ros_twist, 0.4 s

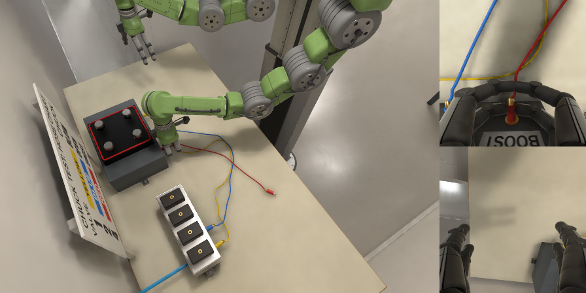R 377 -417 186, 0 0 -100, 0 100 0, 126, tips 18 -74 147, 18 74 147, -18 74 147, -18 -74 147. L 507 -54 34, 0 0 -100, 22 98 0, 0, tips 18 7 130, 18 -3 130, -18 -13 130, -18 10 129. Base. Camera 700 440 895, -34 -38 -86, -76 65 1

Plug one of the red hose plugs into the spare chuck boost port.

right_twist: {linear: {x: -0.001, y: 0.000, z: 0.000}, angular: {x: 0.00, y: 0.00, z: 0.00}}
right_gripper: {position: 0.126}
right_thumb: {thumb_x: 0.000, thumb_y: 0.000, thumb_z: 0.000}
right_index: {index_x: 0.000, index_y: 0.000, index_z: 0.000}
right_middle: {middle_x: 0.000, middle_y: 0.000, middle_z: 0.000}
right_ring: {ring_x: 0.000, ring_y: 0.000, ring_z: 0.000}
left_twist: {linear: {x: 0.007, y: -0.002, z: 0.000}, angular: {x: 0.00, y: 0.00, z: 0.00}}
left_gripper: {position: 0.000}
left_thumb: {thumb_x: 0.000, thumb_y: 0.000, thumb_z: 0.000}
left_index: {index_x: 0.000, index_y: 0.000, index_z: 0.000}
left_middle: {middle_x: 0.000, middle_y: 0.000, middle_z: 0.000}
left_ring: {ring_x: 0.000, ring_y: 0.000, ring_z: 0.000}
cmd_vel: {linear: {x: 0.000, y: 0.000}, angular: {z: 0.000}}
